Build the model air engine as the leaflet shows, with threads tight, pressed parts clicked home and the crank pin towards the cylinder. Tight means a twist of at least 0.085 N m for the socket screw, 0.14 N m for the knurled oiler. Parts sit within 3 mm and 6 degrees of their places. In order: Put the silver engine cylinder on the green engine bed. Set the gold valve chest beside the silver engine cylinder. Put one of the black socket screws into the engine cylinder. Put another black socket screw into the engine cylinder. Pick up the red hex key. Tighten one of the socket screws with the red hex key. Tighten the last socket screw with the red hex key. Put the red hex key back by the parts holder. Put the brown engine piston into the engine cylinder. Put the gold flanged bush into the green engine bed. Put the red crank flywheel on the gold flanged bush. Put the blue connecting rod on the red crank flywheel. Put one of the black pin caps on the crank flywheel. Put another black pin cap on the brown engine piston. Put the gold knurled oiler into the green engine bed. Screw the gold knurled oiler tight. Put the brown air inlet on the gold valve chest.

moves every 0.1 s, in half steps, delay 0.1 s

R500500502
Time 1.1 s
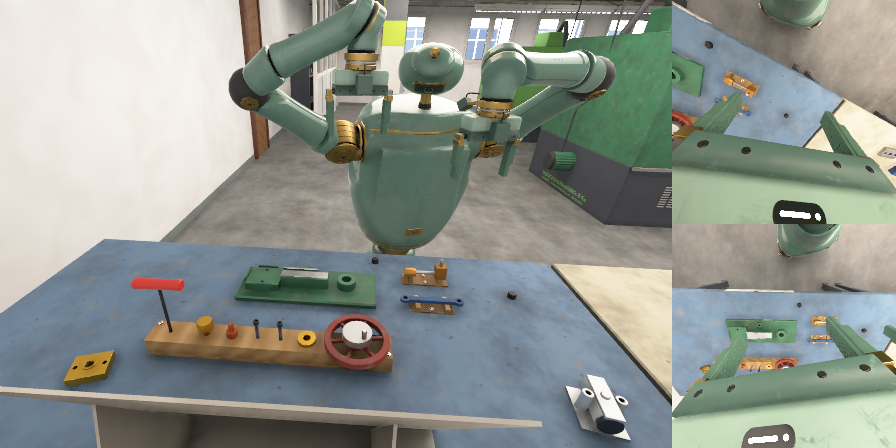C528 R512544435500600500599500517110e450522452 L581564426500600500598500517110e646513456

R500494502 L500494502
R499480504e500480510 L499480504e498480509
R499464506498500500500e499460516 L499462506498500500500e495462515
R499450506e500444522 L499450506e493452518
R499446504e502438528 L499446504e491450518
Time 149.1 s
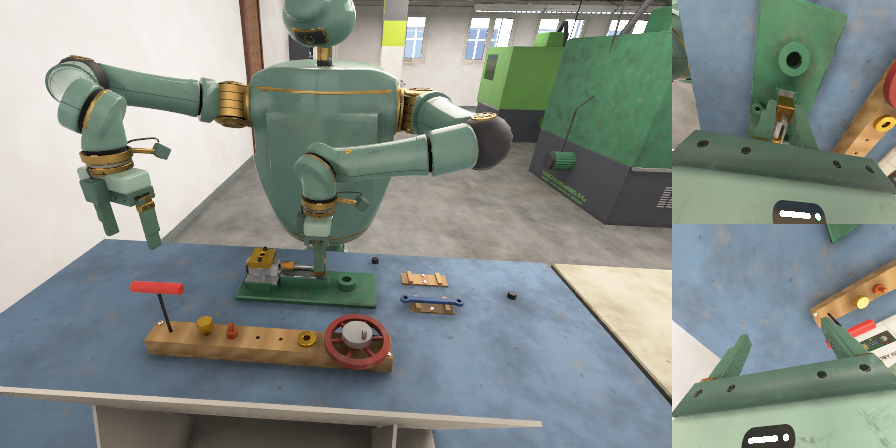C528 R409579377500600500591500459098e368518436 L492606395501600500493501400021e563536391

L502508499
hold
L500498500
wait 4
L498498501
L496498500
L494498501
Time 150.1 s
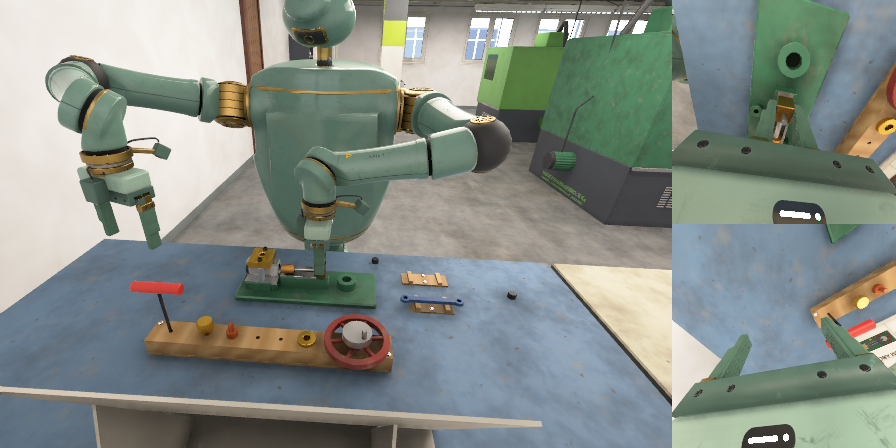C528 R409579377500600500591500459098e368518436 L492607395501600500493501400021e563537391

L489498501
L487498502
L487498502
hold
hold
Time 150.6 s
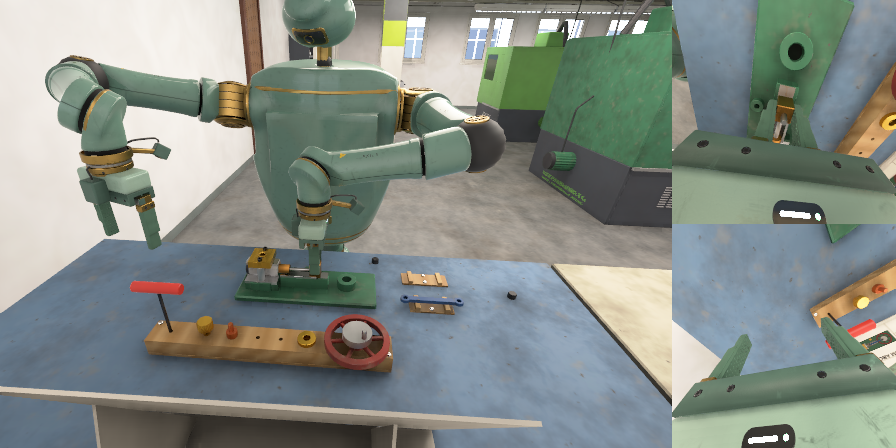C528 R409579377500600500591500459098e368518436 L490607395501600500493501400021e560537391

hold
L481498502
L462498505
L452498505
L452498505
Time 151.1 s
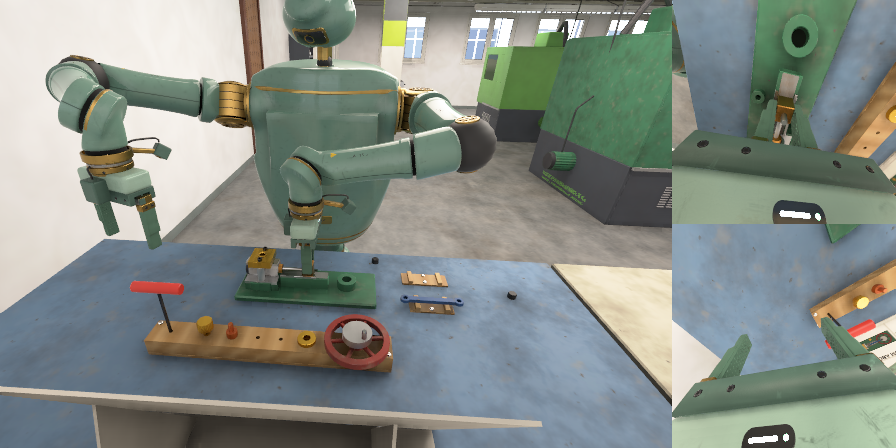C528 R409579377500600500591500459098e368518436 L485607396501600500493501400021e556537391

L453498504
L460500504
L475500503
L491500500
hold
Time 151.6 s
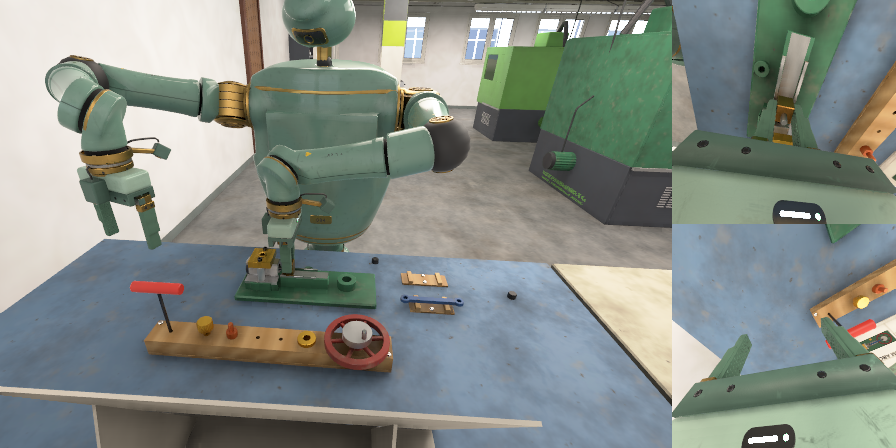C528 R409579377500600500591500459098e368518436 L475607397501600500493500400021e546537391

hold
hold
L502500499500500500517
hold
hold
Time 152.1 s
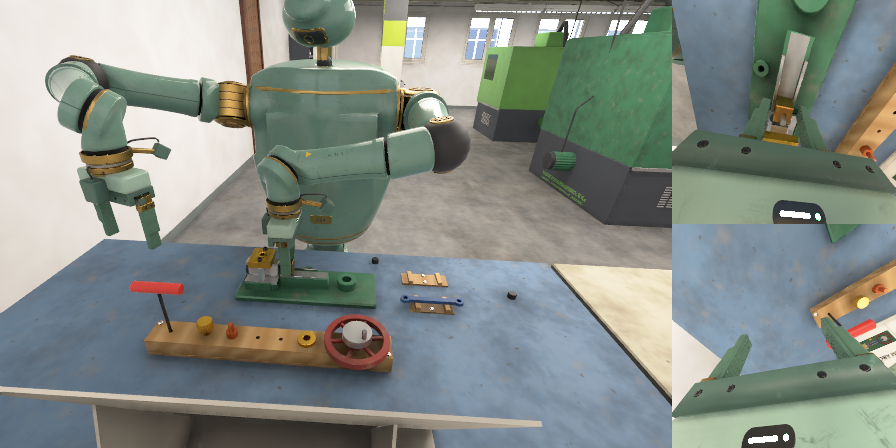C528 R409579377500600500591500459098e368518436 L475607396501600501493501400038e546538391

hold
L501486502
L503462501
L504444494
L504440485
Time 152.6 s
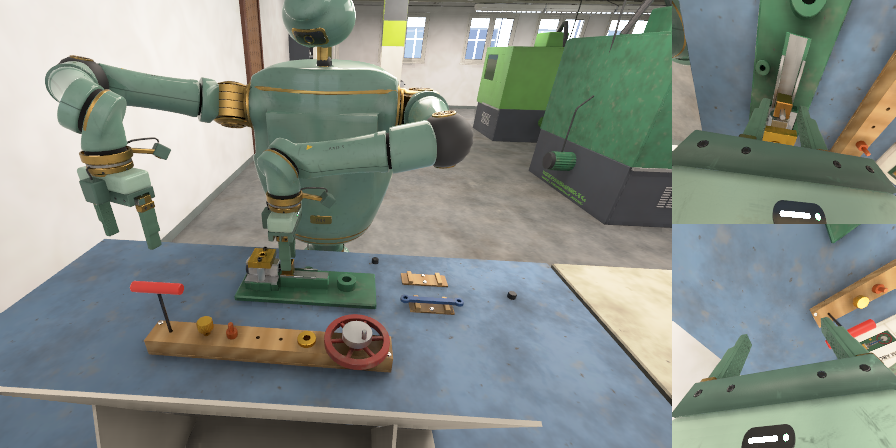C528 R409579377500600500591500459098e368518436 L475602396500600500493500400038e546535391

L509452467500500500503
L516474444
L521498424500500500503
L528516409
L530526404498500501503
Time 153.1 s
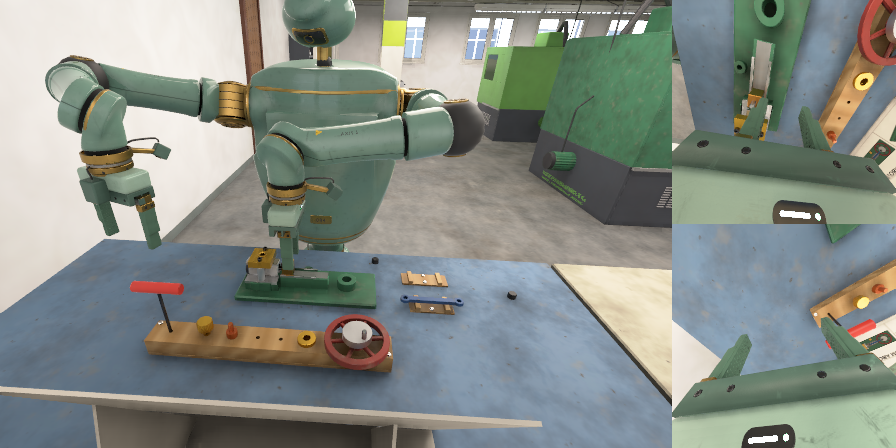C528 R409579377500600500591500459098e368518436 L479595382500600501493501400044e550530391

L529526407
L528524409498500501503
L527522408
L523520418
L516516441
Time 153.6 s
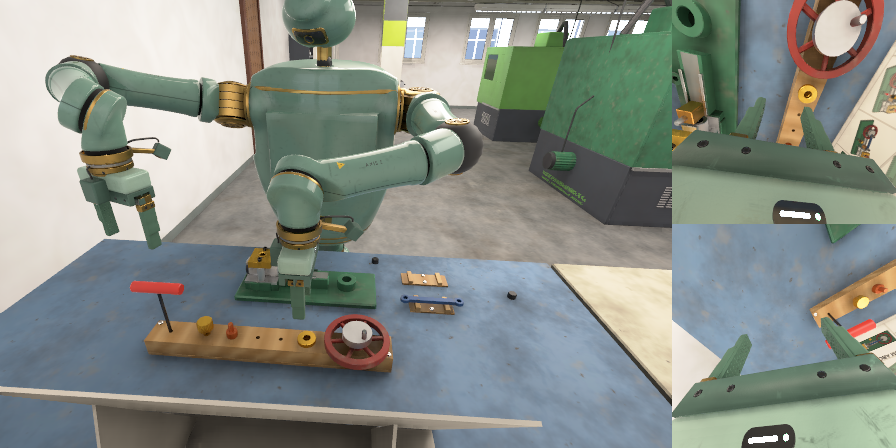C528 R409579377500600500591500459098e368518436 L486602358500600501493501400050e551538391

L508510465497500499500
L503506483
L501502493497500499505
hold
L500500500500500500500
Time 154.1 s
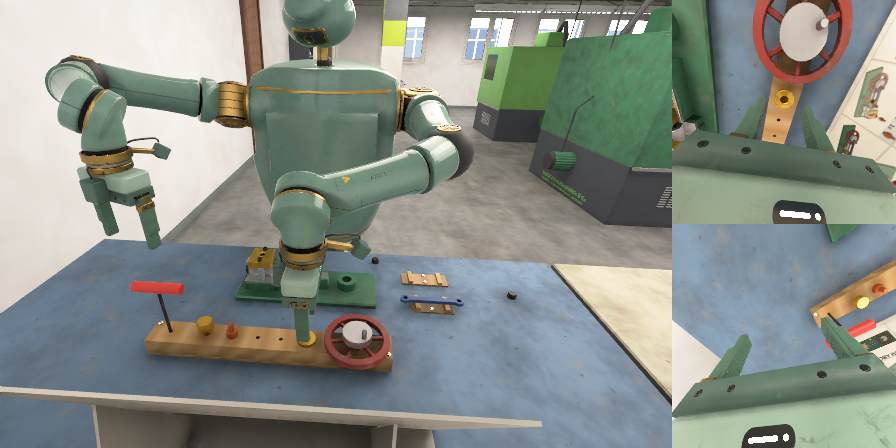C528 R409579377500600500591500459098e368518436 L488604351500600500493500400050e548541391

hold
L500500500500500500497
hold
hold
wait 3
L501514502
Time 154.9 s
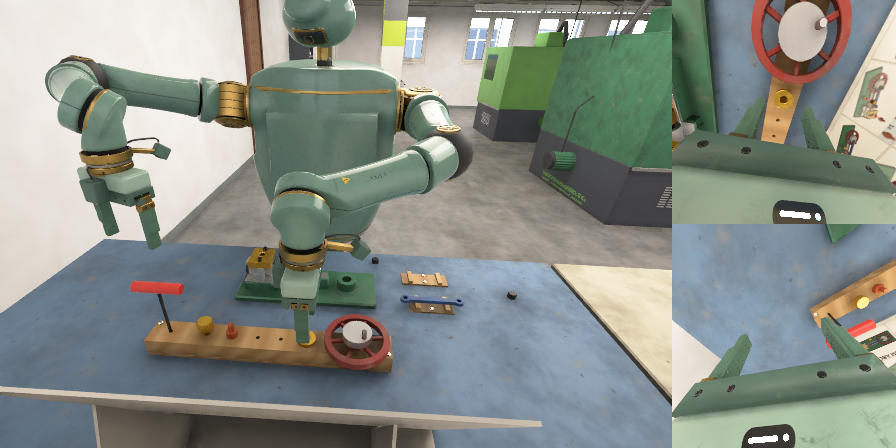C528 R409579377500600500591500459098e368518436 L488604350500600500493500400052e548541391

L501530502
L499538503
L501532502
L501518502
hold
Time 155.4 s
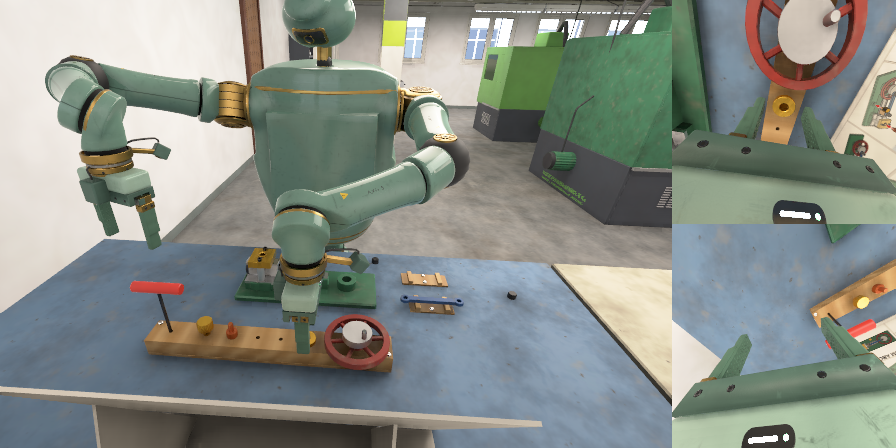C528 R409579377500600500591500459098e368518436 L488611351501600500493500400052e547545392

hold
L499500503500500500489
hold
L500500500
hold
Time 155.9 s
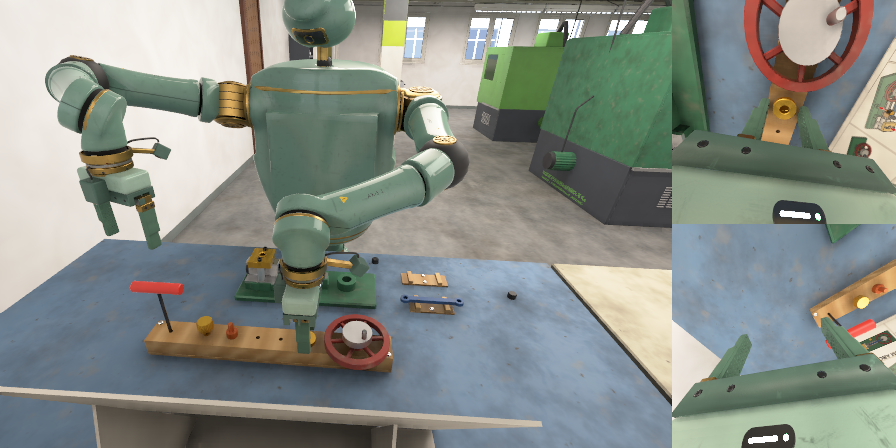C528 R409579377500600500591500459098e368518436 L488612351501600500493500400041e547546392

hold
L500498500500500500480
hold
hold
hold
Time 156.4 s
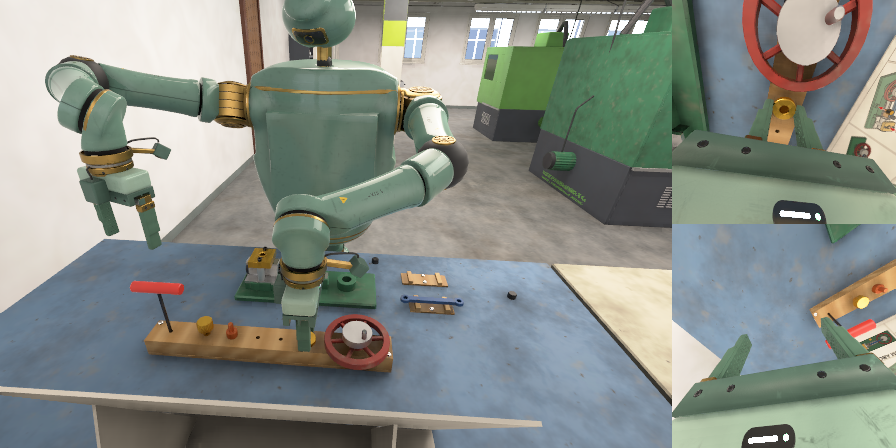C528 R409579377500600500591500459098e368518436 L488612351501600500493500400030e547546392

L501498502
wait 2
L501476502
L502454504
L505446515
L513454532500500500500
L523468553
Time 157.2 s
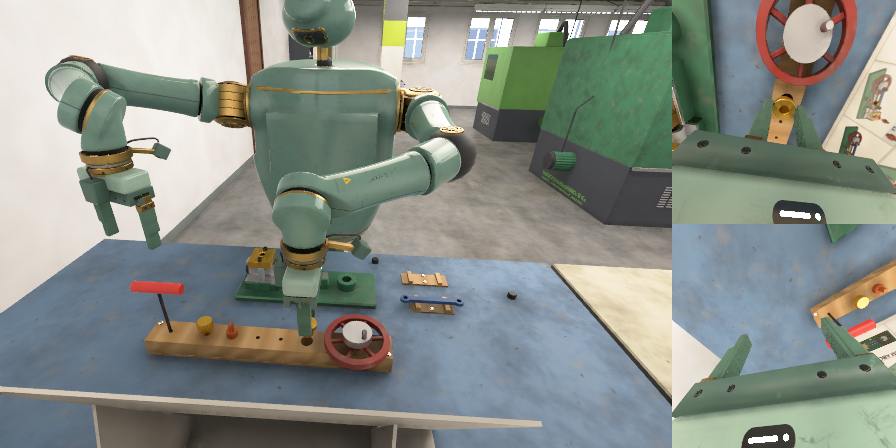C528 R409579377500600500591500459098e368518436 L489603353500600500493500400030e549542391

L533482575
L540490589
L544492597
L543498599
L539506597
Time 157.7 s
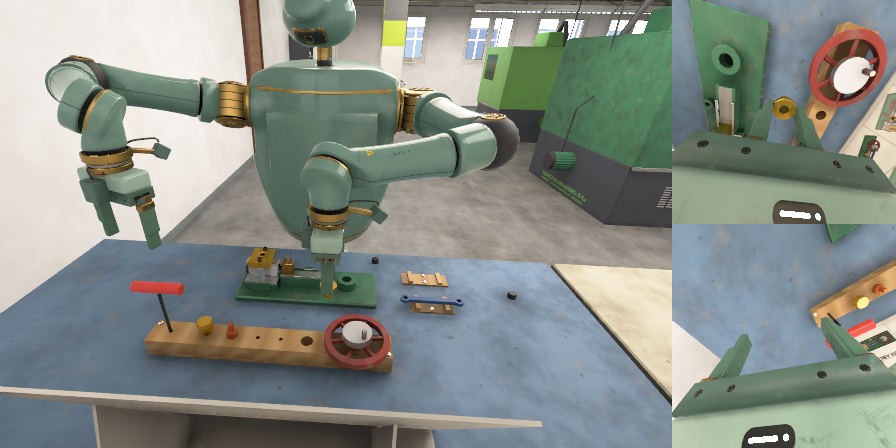C528 R409579377500600500591500459098e368518436 L498599373500600499493499400030e566536392

L538510590
L535514579
L525522557
L512528534
L504522518
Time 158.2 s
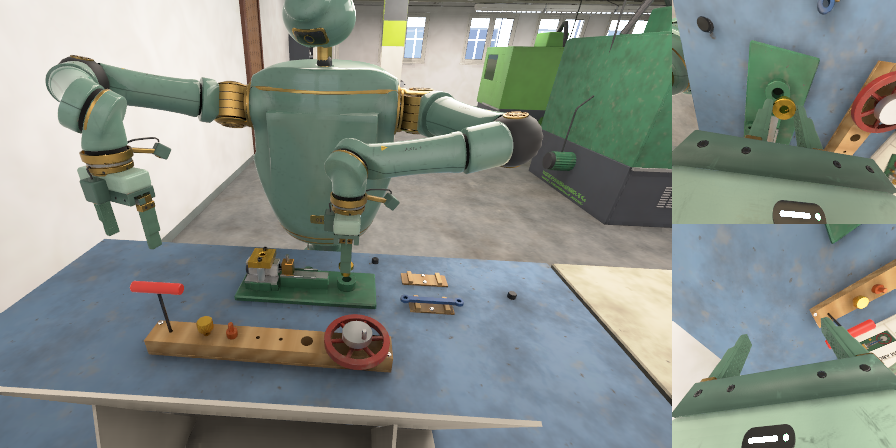C528 R409579377500600500591500459098e368518436 L506604392500600500493500400030e577536395

L502512510
hold
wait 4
L501500502
L501502502
L501504502
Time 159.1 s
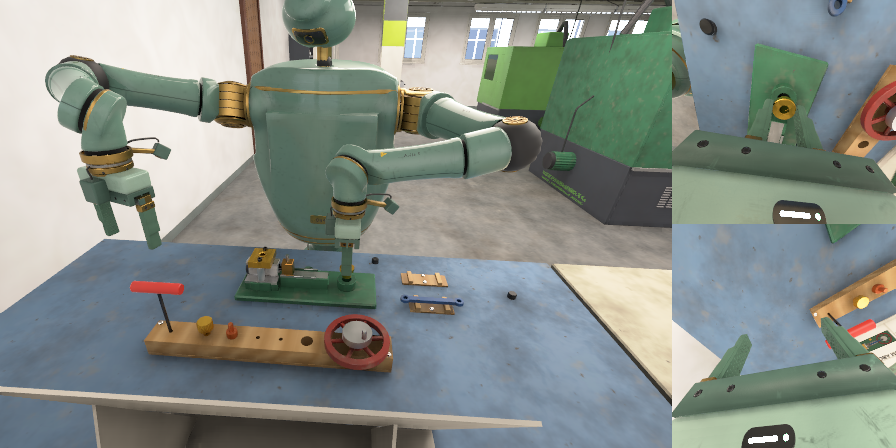C528 R409579377500600500591500459098e368518436 L507606394500600500493500400030e578538395

L500508500
L500510500
L499510503
L501510502
L500512500
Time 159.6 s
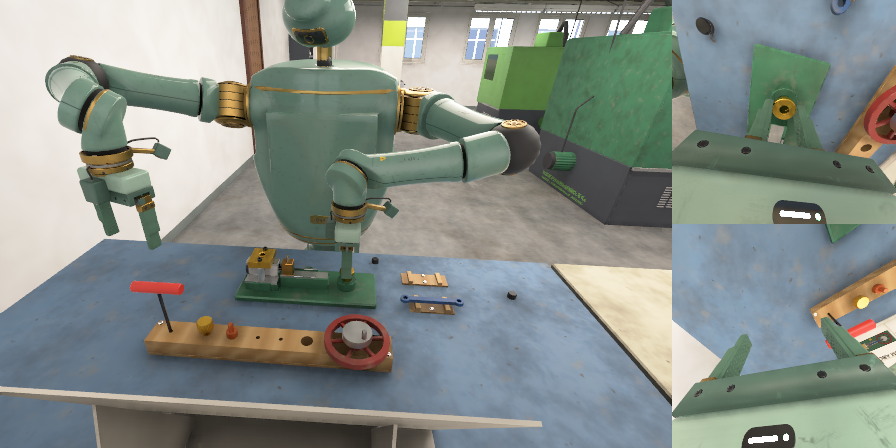C528 R409579377500600500591500459098e368518436 L507608394500600500493500400030e578539395

L500510500
L501510502
L501510502
L500510500
L500510500
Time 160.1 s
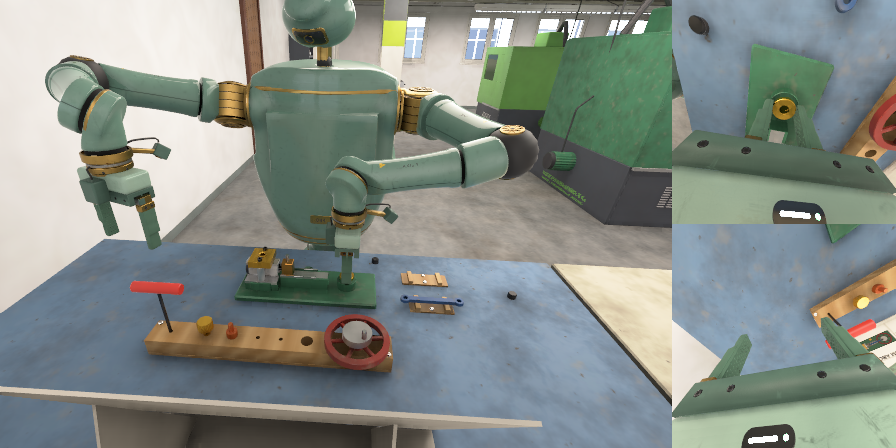C528 R409579377500600500591500459098e368518436 L507612394500600500493500400030e578542395

L500498500
hold
hold
hold
hold
hold
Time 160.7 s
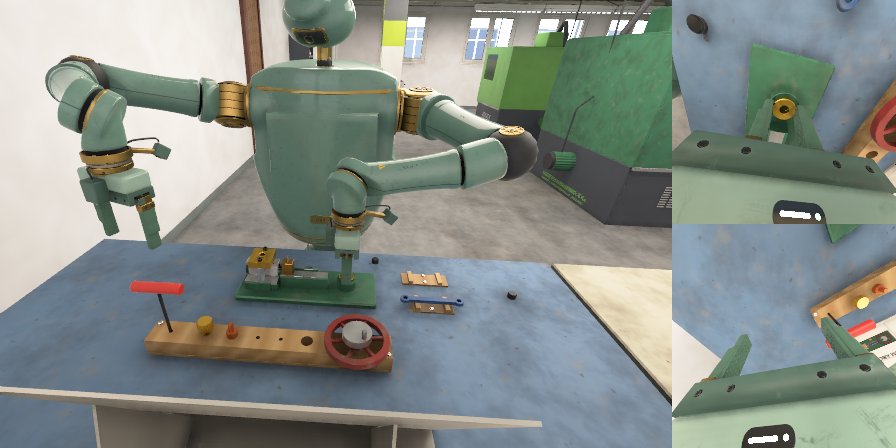C528 R409579377500600500591500459098e368518436 L507612394500600500493500400030e577542395

L500498500500500500515
hold
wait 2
L501498502
L502484499500498500500
L502466495500492500504
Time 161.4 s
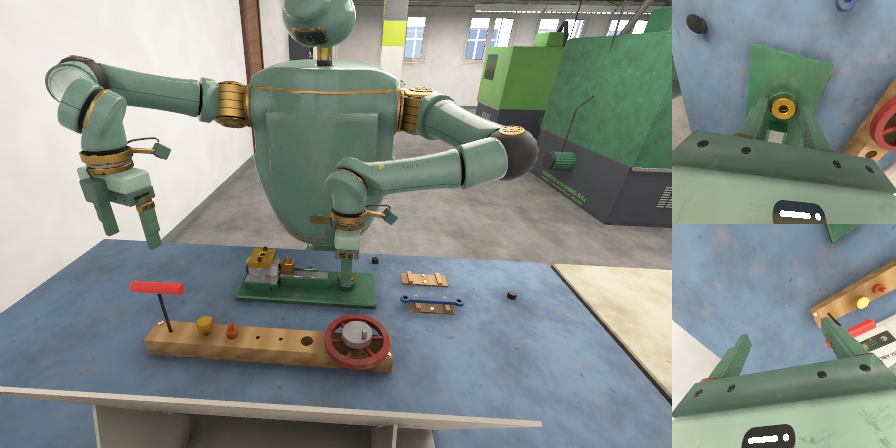C528 R409579377500600500591500459098e368518436 L507612394500600500493500400045e577542395

L502458472500472500500
L506460446500450500506
L505462422500430500500
L504464405500414500506
L503468399500408500500
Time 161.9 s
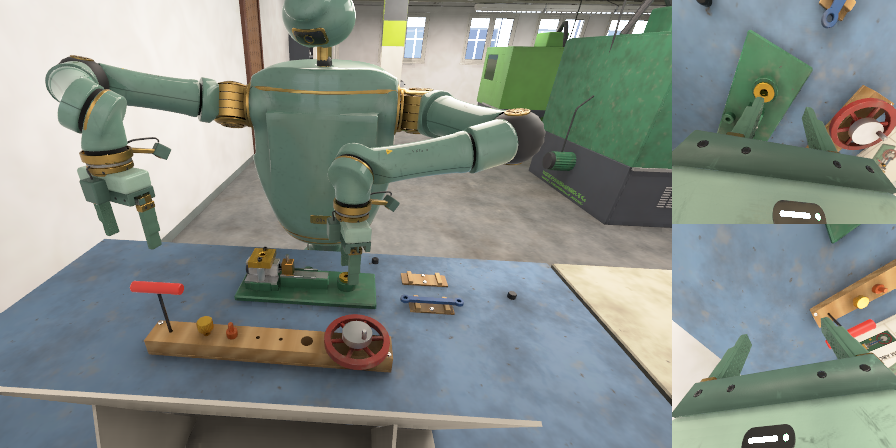C528 R409579377500600500591500459098e368518436 L508602384500600501526500404055e578533395

L506470400498406501506
L508476401498406501500
L507484404498408501503
L505492422499424498500
L506496446499446498500
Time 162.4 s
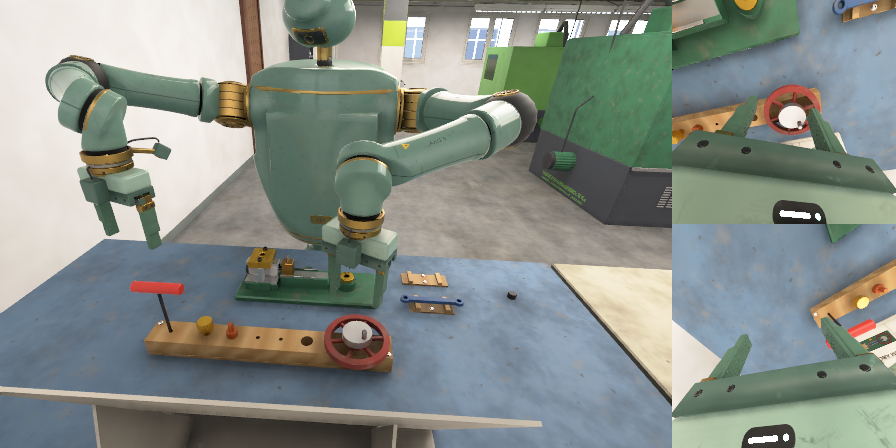C528 R409579377500600500591500459098e368518436 L509596357499600501590501457070e571527393

L503498470498470501500
L500498487498486501500
L498498496
hold
L500500500
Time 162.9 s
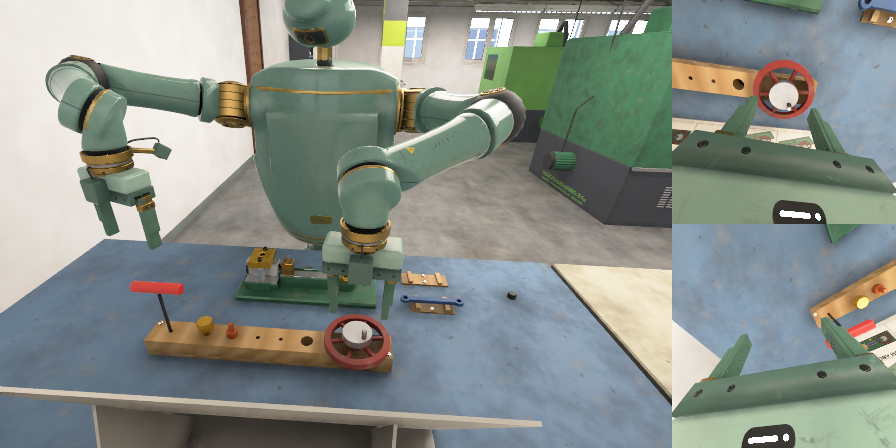C528 R409579377500600500591500459098e368518436 L510595349500600501599500484070e566526392

hold
hold
hold
L499510503
L499524503
L499542503
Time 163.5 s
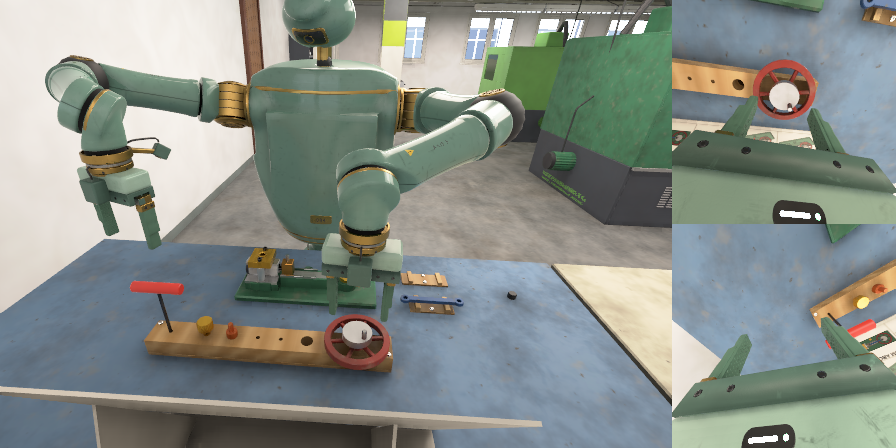C528 R409579377500600500591500459098e368518436 L509597349500600501599500483070e566527392

L498550501
L499544503
L499530503
L499516503
hold
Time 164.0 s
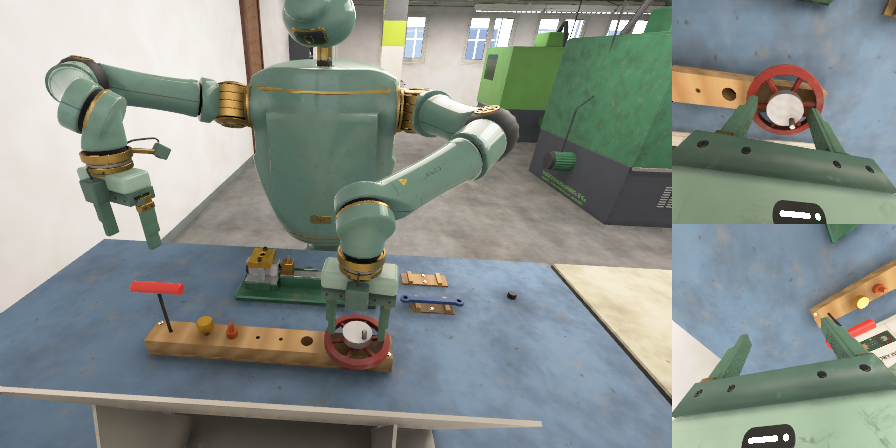C528 R409579377500600500591500459098e368518436 L509607349500600501599500483070e565533392

hold
L500498500500498500490
hold
hold
hold
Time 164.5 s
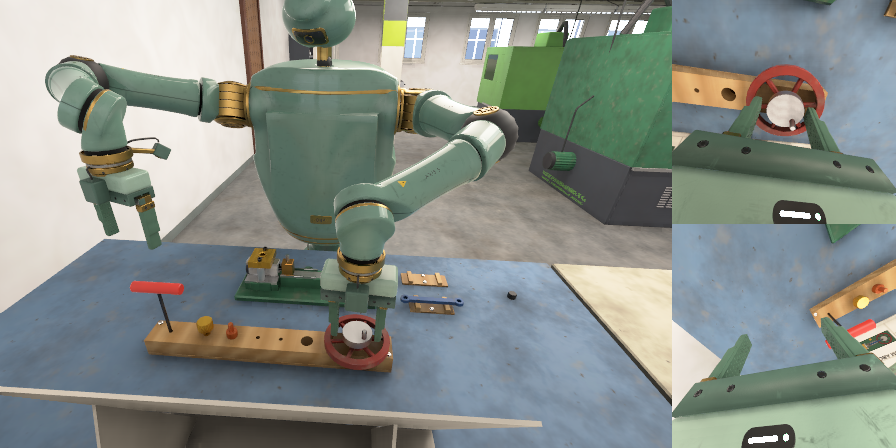C528 R409579377500600500591500459098e368518436 L509607349500600501599500484060e565533392

L503500501500500500480
hold
hold
L498500501
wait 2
L500476500
